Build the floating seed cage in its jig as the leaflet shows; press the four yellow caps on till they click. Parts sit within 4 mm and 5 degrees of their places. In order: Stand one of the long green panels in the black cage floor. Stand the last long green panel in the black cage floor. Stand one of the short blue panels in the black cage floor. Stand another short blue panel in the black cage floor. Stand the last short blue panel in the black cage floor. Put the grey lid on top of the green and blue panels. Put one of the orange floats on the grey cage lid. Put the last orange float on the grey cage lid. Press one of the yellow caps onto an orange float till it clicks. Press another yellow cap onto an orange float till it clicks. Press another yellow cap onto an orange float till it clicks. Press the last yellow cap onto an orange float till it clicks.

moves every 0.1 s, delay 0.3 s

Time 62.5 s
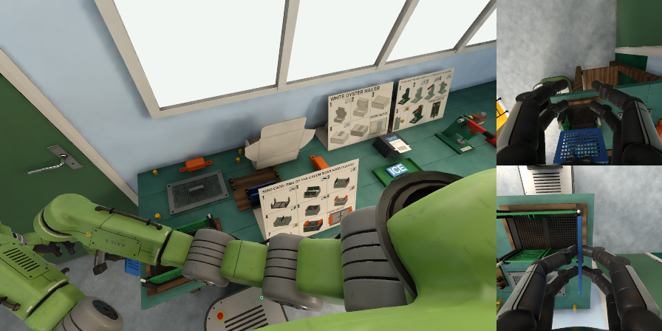C554 R407663284500600498404499472000t518494646i518509646m482509645r482493645e481615271 L365661280503600494480507598034t519525647i518475647m482475647r482525647e425622240 E480553

hold
hold
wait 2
R502505499
R503512498
R503520498500499500500
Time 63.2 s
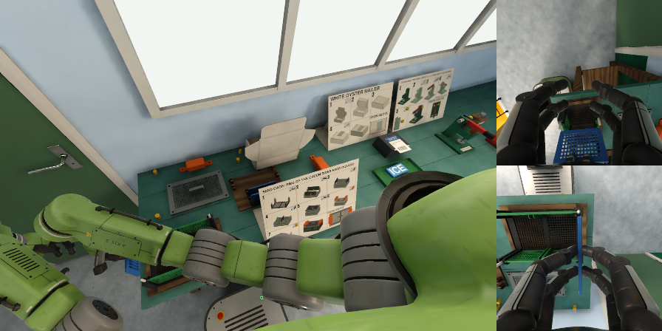C554 R407663284500600498404499472000t518494646i518509646m482509645r482493645e481615271 L365661280503600494480507598034t519525647i518475647m482475647r482525647e425622240 E480553

R502523498
R502522498
R502518498
R502517499
R501517500
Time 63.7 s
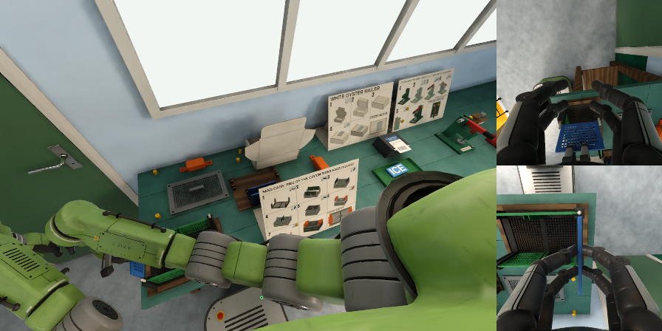C554 R407673284500600498404500472000t518494646i518509646m482509645r482493645e483619271 L365661280503600494480507598034t519525647i518475647m482475647r482525647e425622240 E480553

R501519500
R502522499
R502529500
R502533501
R502526501
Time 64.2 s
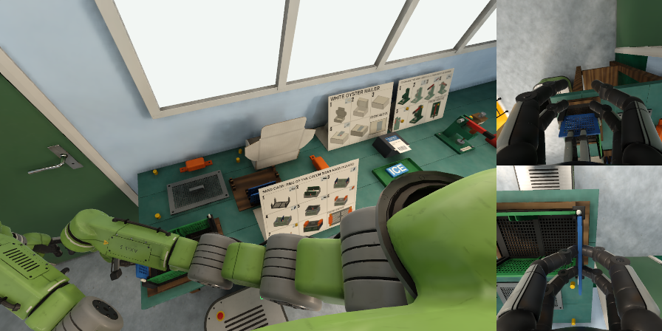C554 R407684283500600498404500472000t518494646i518509646m482509645r482493645e483621271 L365661280503600494480507598034t519525647i518475647m482475647r482525647e425622240 E480553

R502515500t500522487r500530481
R502506499
R502502499
hold
hold
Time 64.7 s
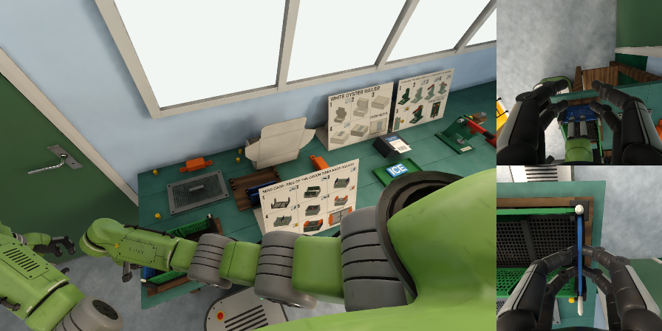C554 R407695284500600498404500472000t518494646i518509646m482509645r482493645e483622271 L365661280503600494480507598034t519525647i518475647m482475647r482525647e425622240 E480553

Rt500517491i500473485m500475487r500524487
Rt500506497i500490496m500491496r500509496
Rt500499500i500501500m500501500r500499500
Rt500499500m500501500r500499500
Rt500499500i500502500m500502500r500499500
Rt500498500i500502500m500502500r500498500
Rt500496500i500503500m500503500r500497500
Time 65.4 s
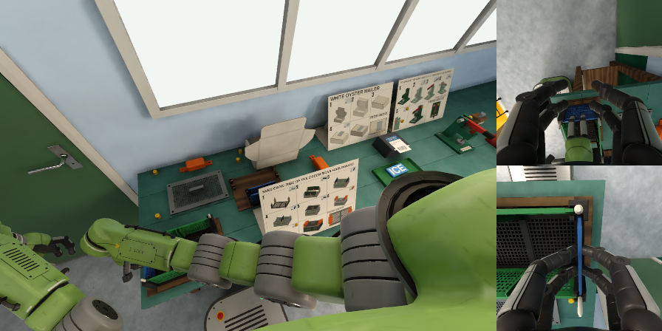C554 R407695284500600498404499472003t519492646i518511646m482510646r482491646e482622271 L365661280503600494480507598034t519525647i518475647m482475647r482525647e425622240 E480553

Ri500503500m500503500r500497500
Rt500496500i500502500m500502500r500497500
hold
Rr500498500
Rt500499500
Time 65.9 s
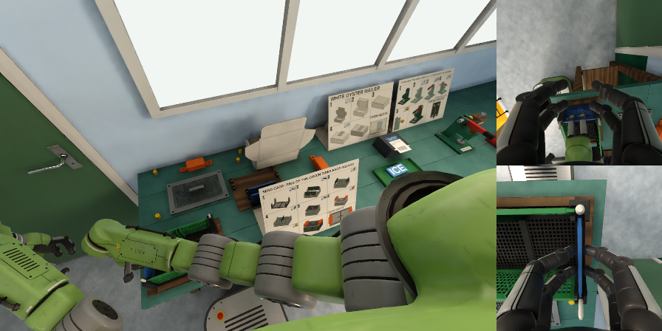C554 R408696284500600498404500472010t519488646i518514646m482514646r482488646e483622271 L366661280503600494480507598034t519525647i518475647m482475647r482525647e425622240 E480553

hold
hold
R502492499t500501500i500498500m500499500r500501500
R503483500t500505498i500493498m500494498r500506498
R506470503500498500500t500501500i500499500m500499500r500501500
R510459508500496500500t500504498i500494498m500495498r500506498
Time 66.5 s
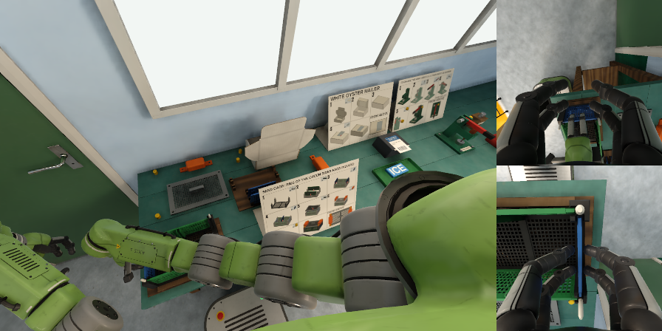C554 R408694284500600498404499472012t519486646i518514646m482514646r482487646e483622271 L366661280503600494480507598034t519525647i518475647m482475647r482525647e425622240 E480553

R521461520500491500500t500498501i500503501m500503501r500497501
R533470533500485499500
R540484541500481499500m500503502r500496502
R543495544500479499500
R545500544500478499500e525504514
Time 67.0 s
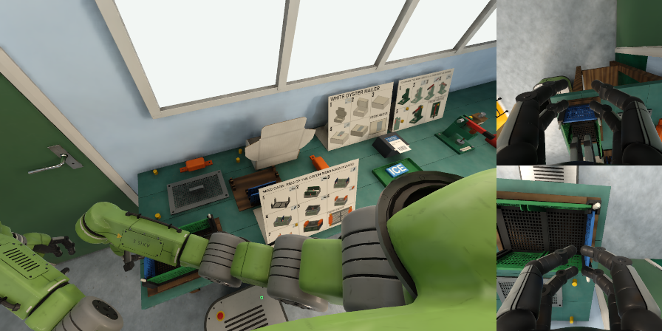C554 R419676295499600498410498456009t519487646i518512646m482513646r482488646e490625274 L366661280503600494480507598034t519525647i518475647m482475647r482525647e425622240 E480553

R545500544501479499500
R547500541501479499500
R551501538501478499500
R553500536501479499500
R555501535500479499500
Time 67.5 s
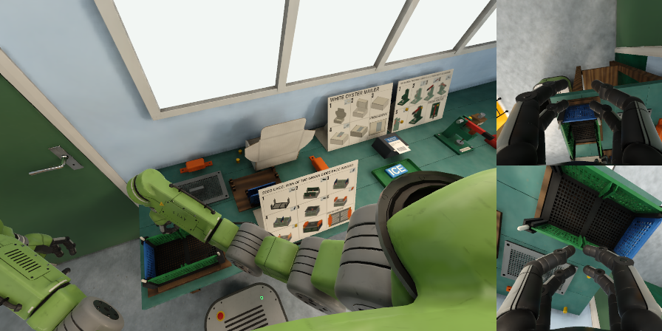C554 R441678315500600498431499427010t519487646i518513646m482513647r482486647e505630280 L365662280503600494480507598034t519525647i518475647m482475647r482525647e425623240 E480553

R556501534500479499500
R556502532501478499500
R556501529501478499500
R557500526501479499500
R558500525501479499500
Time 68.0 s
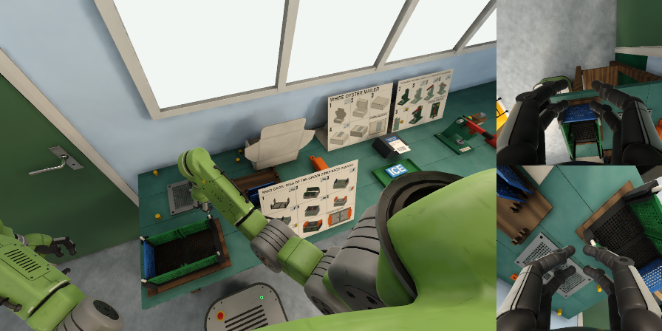C554 R470678335500600499465499406010t519487646i518513646m482513647r482486647e520632282 L365662280503600494480507598034t519525647i518475647m482475647r482525647e425623240 E480553

R560500525501479499500
R561499524500478499500
R559498521500479499500
R554499518501481499500
R547502514501484499500
